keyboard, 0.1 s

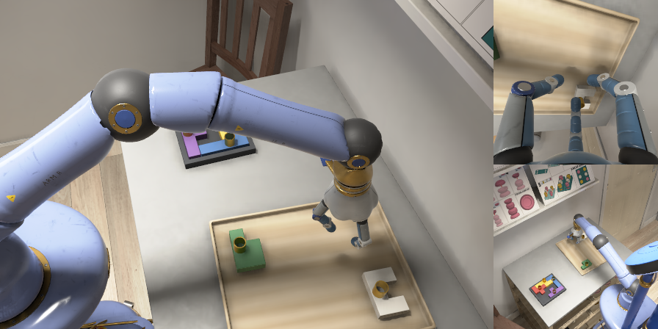R 200 755 433, 14 99 1, 98 -14 -14, 42, tips 0 -29 147, 25 14 147, -25 15 147. Base. Camera 864, 1 79 61, 100 -1 0

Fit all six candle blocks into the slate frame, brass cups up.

> d8 f2 s14 e2
